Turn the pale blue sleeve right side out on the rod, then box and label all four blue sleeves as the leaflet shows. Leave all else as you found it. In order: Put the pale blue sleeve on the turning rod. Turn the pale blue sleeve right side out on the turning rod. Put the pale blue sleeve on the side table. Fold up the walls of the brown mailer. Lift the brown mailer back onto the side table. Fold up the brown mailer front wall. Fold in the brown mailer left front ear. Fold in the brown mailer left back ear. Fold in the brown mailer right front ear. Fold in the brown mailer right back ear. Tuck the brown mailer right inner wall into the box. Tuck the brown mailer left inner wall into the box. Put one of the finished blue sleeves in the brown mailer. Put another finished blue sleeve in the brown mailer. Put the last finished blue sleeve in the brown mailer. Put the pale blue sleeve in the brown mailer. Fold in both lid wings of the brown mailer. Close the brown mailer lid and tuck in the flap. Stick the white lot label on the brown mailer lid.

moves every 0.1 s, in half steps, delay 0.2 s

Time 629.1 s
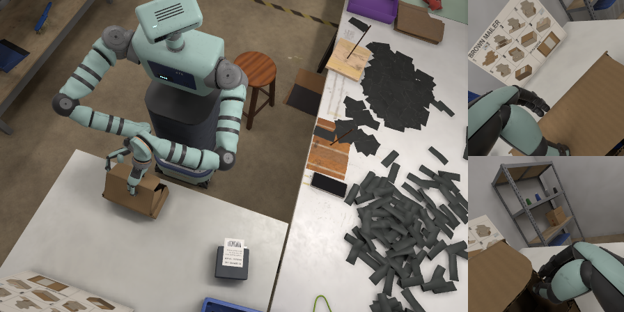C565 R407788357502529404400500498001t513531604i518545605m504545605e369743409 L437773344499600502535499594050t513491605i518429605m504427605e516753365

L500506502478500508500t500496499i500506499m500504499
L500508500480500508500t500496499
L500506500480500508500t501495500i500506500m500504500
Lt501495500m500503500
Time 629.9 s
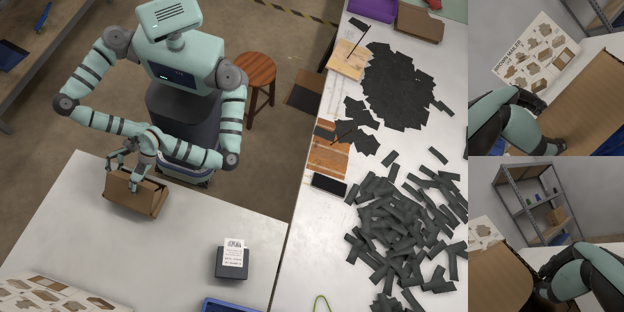C565 R407788357502529404400500498001t512531604i518545605m504545605e369743409 L436775343491598480534522591039t513485605i518434605m504433605e519758367

Rt500502499i500498499 Li500504500
Rt500501500i500499500 Lt500497500i500503500m500501500
R502496509t500499500i500501500m500501500 Lt500499500i500502500
R506496522t500499500i500502500m500502500
R509494533t500498500i500502500m500503500e520474482 Lt500499500m499500500
R509494537t500498500i500503500m500503500e530458474 Li500501500
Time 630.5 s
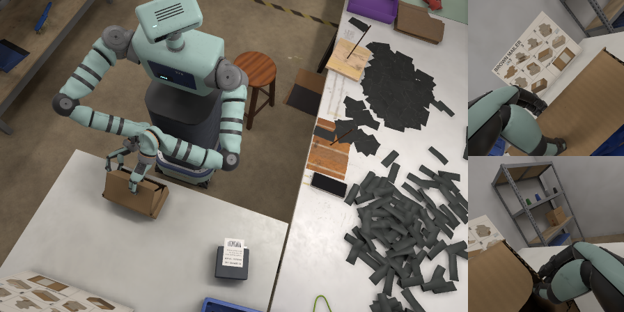C565 R407788358502529404400500498003t512530605i518546606m504545605e369743409 L436775343491598480534522591039t513486605i518434605m504434605e519758367

R503492533502496500500t500499500i500503500m500503500e525452479 Lt501500500
R486488528506486501500t500501500e475472511 Lm501500500
R469484522507476504500i500501500e416498550 L502500502498500502500i500501500
R457482521509468504500e387504580 L501504504491498504500t499499500m500501500
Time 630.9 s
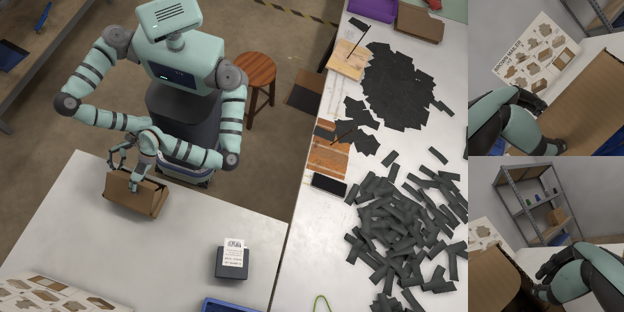C565 R408787365505530405400500494008t512528605i518549605m504548605e372733405 L437775343491598480534522591040t513487605i518434605m503433605e519758367

R453482519509464504500t501501500i500499500m500501501e388490595 L502508509483498505500
R454482513509464504500t501505499i499497499m500499500 L506508511478500506500t500492499i500505499m500502499
R460484506511464504500t500502500i500498500m500498500 L508512510478500508500
R467486493511462504500t500504499i500498499m500499499 L508516510478500508500i500506499m500503499
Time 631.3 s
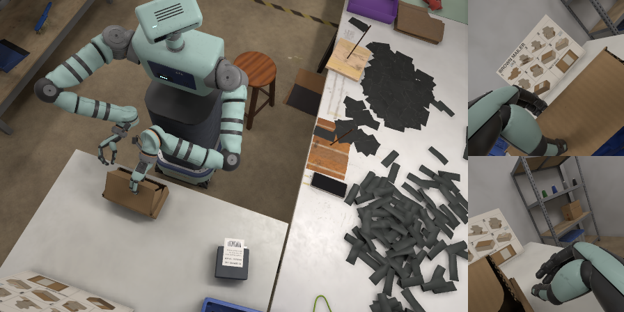C565 R400784369526537411404498471007t513529605i518549605m503550605e350730424 L437776344488595471533531589040t513487604i518434606m503434605e521761368

R471490482509462504500t501507497i500495498m500498499 L508520512478500508500m500503500
R475490474509462504500t500504500i500496500m500496500 L508522512480500508500
R476490466511462504500t500501501i500498501m500497501 L508522512480500508500
R475492462511462504500t500500501i500498501m500497501 L508524512480500508500
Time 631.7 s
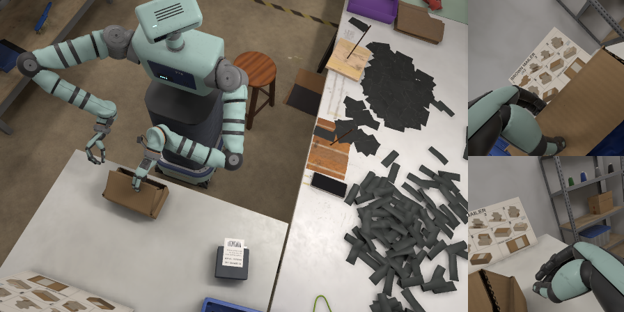C565 R393782367547545424416498446000t513535603i518545604m504547604e340720440 L438779346483588456531547583036t513484604i518436605m503435605e525766371

R475492464511466504500m500501500 L508524512482500506500e511510506
R484494480507480504500t500506498i499496498m500498499 L505514507489500504500
Rt501512496i499492497m500496499 Lt501496500
Rt502516493i499489495m500495497
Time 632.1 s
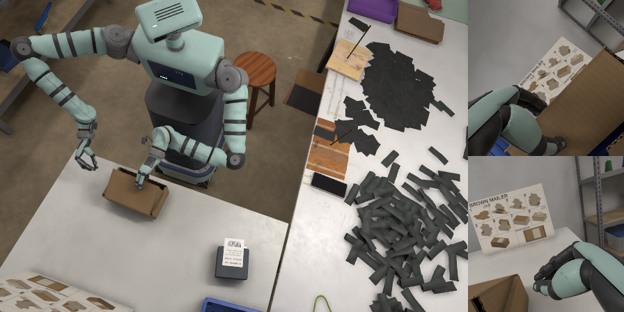C565 R389781360563552442432501427000t513535604i518544606m503545605e338715446 L439784348478580444528560575035t513484604i518436605m504435605e527768372

Rm500496498 Lm500501500
L502502500t500497500i500503500
R502496500 L505502505502500498500t500499500i500501500
Rt503512495 L506504509507498497500t500501500i500499500m500499500
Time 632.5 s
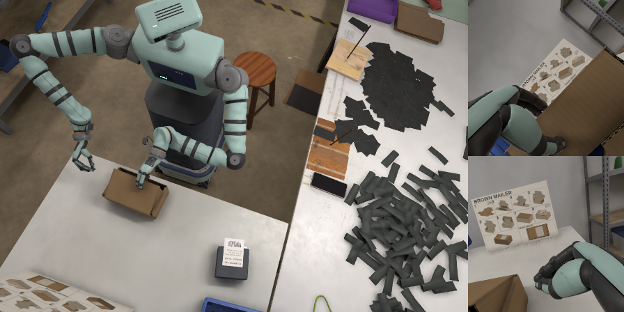C565 R389782360564552443433501426000t512539603i518542605m503542604e338715446 L439784348478580444528561575036t513484605i518436605m504435605e527768372

L507508514509498496500t500501500i500499500m500499500
L507512516511500494500i500501500m500501500
L507512516513500495500i500501500m500501500
L507510514515500495500t500503500i500498500m500498500
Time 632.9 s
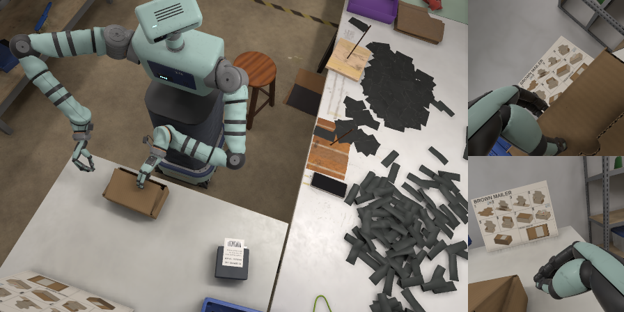C565 R389781360564552443433501426000t512539603i518542605m503543604e338715446 L440786350480583448529556578041t513486605i518433605m504433605e527771374

L506512511515500495500t500510500i500491500m500490500
L504514511518500494500t500516500i499485500m500484500e496500501
L502516509518500494500t499520499i499486499m500485499
L501518506518500494500t499522499i499491499m500490499
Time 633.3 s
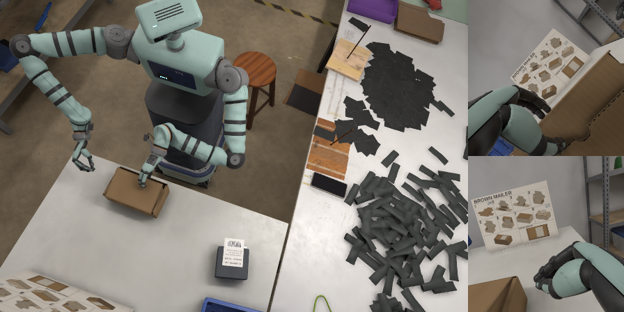C565 R389781360564552443433501426000t512539603i518542605m503543604e338714446 L441788353483589457531546583046t513485604i518426605m504426605e526772375

L501522504518500494500t500522498
L503522503513500495500t500520497i500499500m500500501
L504522501511500496500t500512498i500503500m500502501
L503524503509500496500t500505499i500504501m500504501
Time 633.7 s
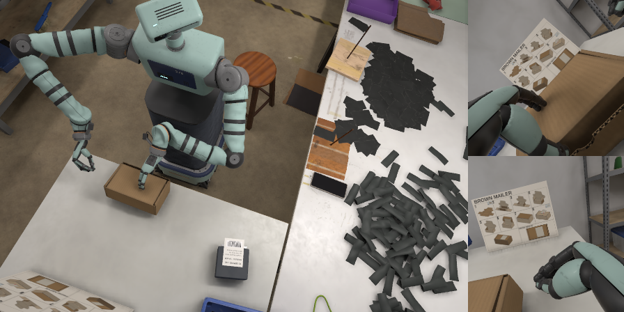C565 R389781360564552443433501426000t512539603i518542605m503543604e339715446 L441790355487594468532534588068t512495605i517414604m504413604e525772375

L503524503507500497500t500499500i500508502m500508502
Lt501494500i500513502m500513502
L502514500t501495500i500511502
Lt500501500i500506501m500507501
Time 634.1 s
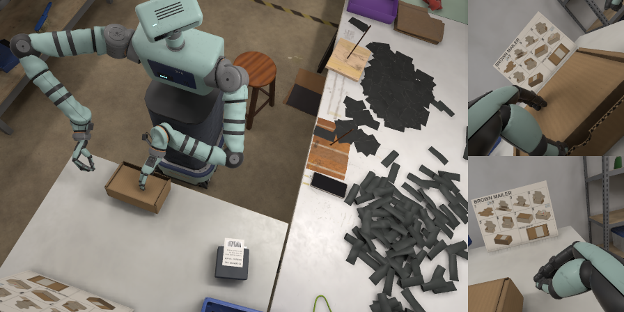C565 R389781360564552443433501426000t512539603i518542605m503543604e339715446 L441791355489595472533530590062t513490605i517417605m504413604e525773375

Lt500508500i500501500m500501501
Lt500510500i500499500
hold
Lt500511499i500499499
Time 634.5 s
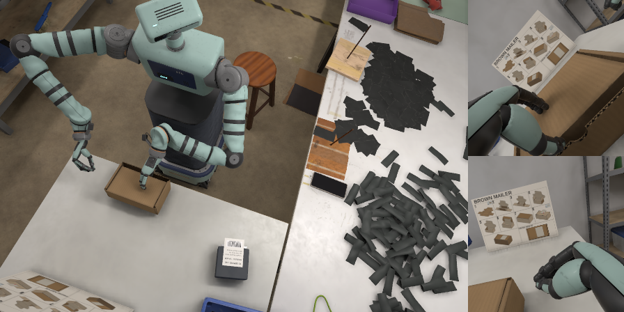C565 R389781360564552443433501426000t512539603i518542605m503543604e339715446 L441792355489596473533529590051t513484605i517422606m504419605e525773375

Lt500512499i500499499m500499500
Lt500512500
Li500498500
Lt500512500
hold
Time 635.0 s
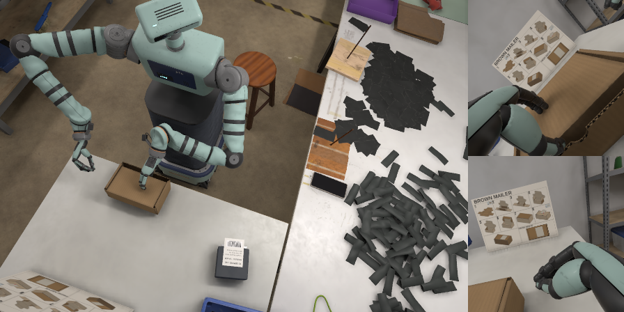C565 R389781360564552443433501426000t512539603i518542605m503543604e338715446 L441792355489596472533530590053t513485605i517421605m504420605e525773375

hold
Lt500512500
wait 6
L499496494511500496500
L496494489522500490500t500511500i500503500m500502501
L496492489527500489500t500502500i500501500
L498490491529500490500t500503500i500504500m499505500
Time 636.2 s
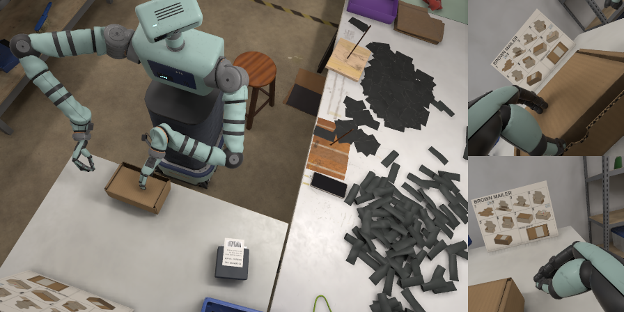C565 R389781360564552443433501426000t512539603i518542605m503543604e338715446 L441792354491597478533523591061t513493605i517420606m504419605e523772374

L499490494529500490500i500504500m499505500
L499492496528500492500m500505500
L499494496526500491500t500502500i500499500m500501500
L499498496524500493500t501495500i500502500m500502500
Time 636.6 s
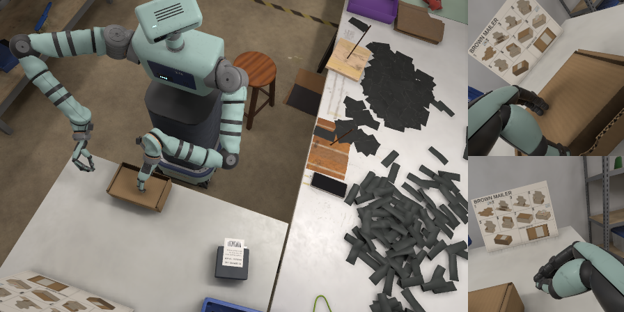C565 R389781360563552443433501426000t512539603i518542605m503543604e338714446 L440791353499600500534500594060t512497605i517424606m503424605e519769373

L500500498515500495500t501488500i500507500m500504500
L502504498509500496500t501484499i500509500m501506500
Lt501486499i500511500m501507500
Lt499507499i500501500m500499500
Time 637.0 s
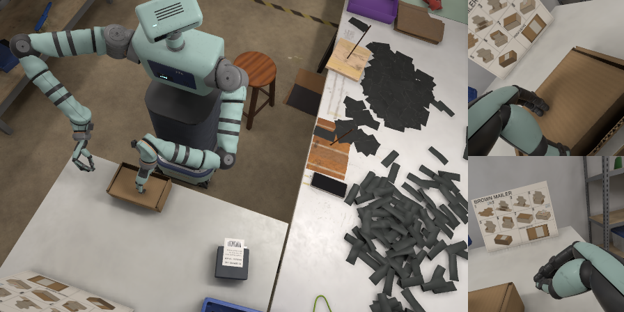C565 R389781360564552443433501426000t512539603i518542605m503543604e338714446 L440789352504599514534486593051t513490605i517426605m503426605e516766371

L503506505t499512500m500497500
Li501498500
Li501498500
L503506505t500504500i501497500m500497500
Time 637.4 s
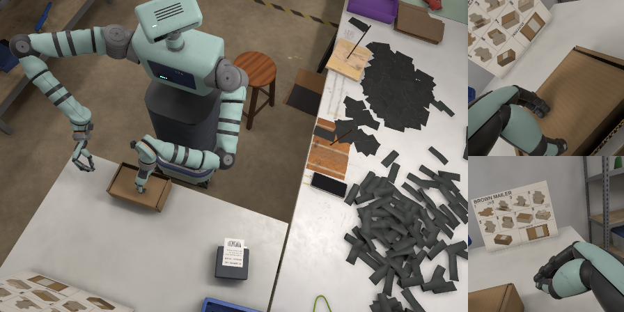C565 R389781360564552443433501426000t512539603i518542605m503543604e338714446 L440789352504599514534485593051t513491605i517428605m504428605e516766371

L504506511500500500500t500508500i501490500m500491500
L506506518498500500500t500503500i501494501m499495501
L508508520496500501500t500506500i501489500m499490501
L506510518493500503500t500510499i501486497m499487500
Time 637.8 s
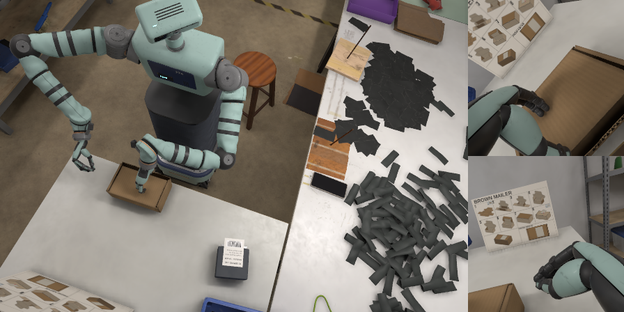C565 R389781360564552443433501426000t512539603i518542605m503543604e338714446 L440789353504599513534486593063t512498605i517423605m504423605e517767371

L505514513489500504500t500510499i500487496m500486499
L505516507485500505500i500496499m500487499
L505516503480500508500i499502501
L505516503478500508500
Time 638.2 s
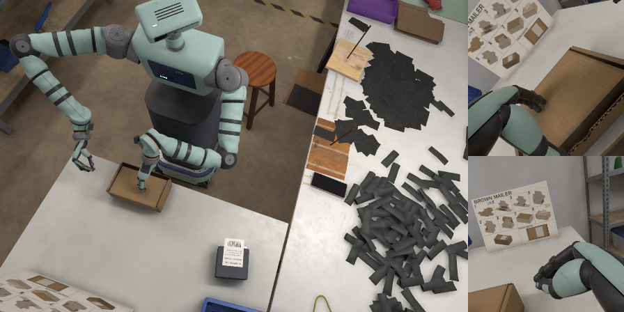C565 R389781360564552443433501426000t512539603i518542605m503543604e338715446 L441790356501600504534496594081t512508604i518408603m503411604e519770373

L505514505480500508500m501500501
L503510507482500506500m500502502
L503504507491500504500i500502501m500504502
Lm500506501
